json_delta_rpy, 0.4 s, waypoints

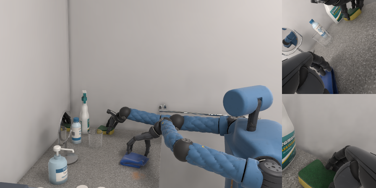R 819 -449 30, 47 -2 -88, 13 -99 10, 47, tips 16 12 124, 26 76 125, 6 74 125, -15 69 121. L 599 -175 29, 17 11 -98, -98 13 -15, 70, tips 17 -3 124, 27 -90 125, 6 -90 125, -16 -90 121. Camera 484 1166 737, 8 -96 -28, -99 -10 5

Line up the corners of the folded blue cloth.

{"right": {"position": {"x": 0.0, "y": 0.0, "z": -0.4}, "grip": 0.33, "thumb": {"thumb_x": 0.2, "thumb_y": 5.6, "thumb_z": -0.2}, "index": {"index_x": 0.0, "index_y": -3.4, "index_z": -0.8}, "middle": {"middle_x": 0.0, "middle_y": -2.3, "middle_z": -0.4}, "ring": {"ring_x": -0.3, "ring_y": -0.9, "ring_z": 0.3}}, "left": {"position": {"x": -1.0, "y": -4.3, "z": -1.2}, "grip": 0.72, "thumb": {"thumb_x": 0.1, "thumb_y": -0.9, "thumb_z": 0.0}, "index": {"index_x": -0.2, "index_y": 0.4, "index_z": -0.1}, "middle": {"middle_x": 0.0, "middle_y": 0.1, "middle_z": 0.0}, "ring": {"ring_x": 0.1, "ring_y": 0.3, "ring_z": 0.0}}}
